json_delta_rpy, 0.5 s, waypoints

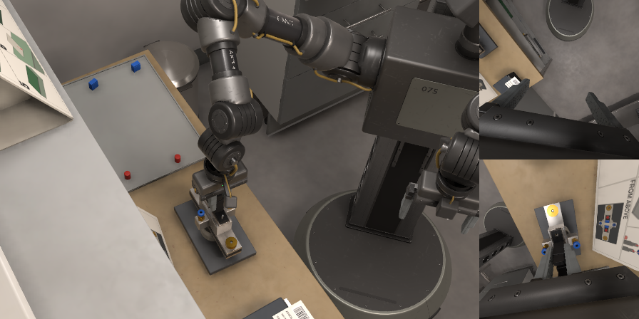R 430 -455 162, 0 0 -100, 68 -73 0, 21. L 457 -19 342, 0 0 -100, 0 100 0, 110. Base. Camera 1225 -267 1502, -56 -11 -82, -25 97 5

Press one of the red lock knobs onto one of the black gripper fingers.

{"right": {"position": {"x": 0.2, "y": -0.2, "z": -0.3}, "rotation": {"roll": 0.0, "pitch": 0.1, "yaw": 0.0}, "grip": 0.33}, "left": {"position": {"x": 0.3, "y": -0.5, "z": -0.1}}, "base": {"forward": 0.0, "left": 0.1, "turn_left": 0.0}}
